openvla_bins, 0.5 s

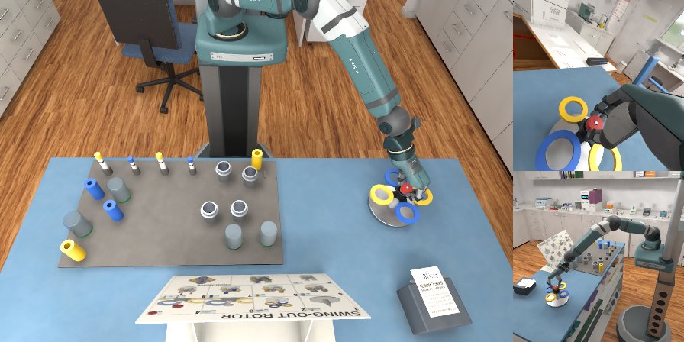R 440 49 887, 16 47 87, 46 74 -48, 21, tips 11 27 123, 23 62 125, 4 63 124. Base. Camera 862, 4 -56 -83

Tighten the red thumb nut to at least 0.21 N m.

129 128 128 116 94 114 81 120 99 138 131 150 135 127 141 131 128 128 128
